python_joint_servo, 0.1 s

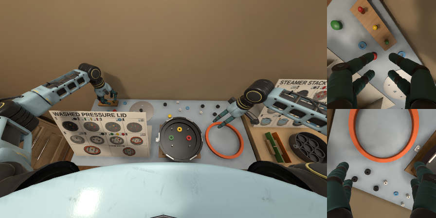R joints 32 82 -51 123 74 -78 -79, 364 -336 154, 0 0 -100, -48 88 0, 112, tips 19 -66 131, 19 66 131, -19 66 131, -19 -66 131. L joints 60 53 -74 77 75 -78 163, 517 340 103, -2 0 -100, 75 -66 -1, 25, tips 19 20 131, 19 -21 131, -19 -21 131, -19 21 131. Torso joints 856. Base. Head 0 60. Camera 121 0 679, 49 0 -87, 0 -100 0
right.servo_j([0.562, 1.439, -0.890, 2.153, 1.291, -1.365, -1.371])
right.gripper.move(0.112)
right.move_thumb(0.019, -0.066, 0.131)
right.move_index(0.019, 0.066, 0.131)
right.move_middle(-0.019, 0.066, 0.131)
right.move_ring(-0.019, -0.066, 0.131)
left.servo_j([1.047, 0.917, -1.299, 1.352, 1.306, -1.368, 2.843])
left.gripper.move(0.025)
left.move_thumb(0.019, 0.020, 0.131)
left.move_index(0.019, -0.021, 0.131)
left.move_middle(-0.019, -0.021, 0.131)
left.move_ring(-0.019, 0.021, 0.131)
torso.move(0.856)
base.move(0.000, 0.000, 0.000)
head.move(-0.001, 1.052)

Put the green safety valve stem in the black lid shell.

right.servo_j([0.562, 1.441, -0.890, 2.156, 1.291, -1.364, -1.369])
left.servo_j([1.026, 0.868, -1.305, 1.287, 1.278, -1.323, 2.832])
left.move_index(0.019, -0.021, 0.132)
left.move_middle(-0.019, -0.021, 0.132)
left.move_ring(-0.019, 0.021, 0.132)
